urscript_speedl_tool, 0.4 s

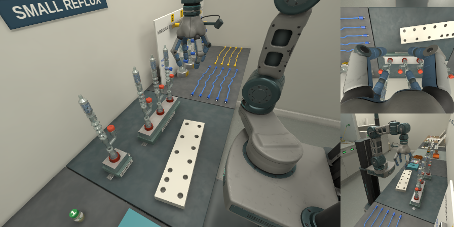R 67 256 619, 0 100 0, -95 0 -32, 79, tips 0 -49 157, 50 0 157, 0 49 157, -49 0 157. Base. Camera 604, -5 66 75, 100 7 0

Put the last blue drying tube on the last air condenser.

halt
